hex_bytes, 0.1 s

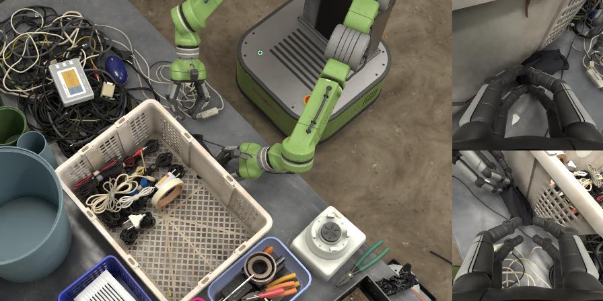R -86 1718 877, -3 68 -73, -96 -22 -17, 16, tips 18 -16 146, 18 16 147, -18 16 147, -18 -16 146. L -4 1764 742, -78 62 12, 5 -13 99, 0, tips 18 1 146, 18 -12 150, -18 -5 148, -18 5 148. Camera 1795, 1 91 41, 100 -1 0

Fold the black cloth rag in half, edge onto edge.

800800800800800800DF58008008008008008008008008008008008007ED7D27CB800800800FFF800881826800767839800766832800894833
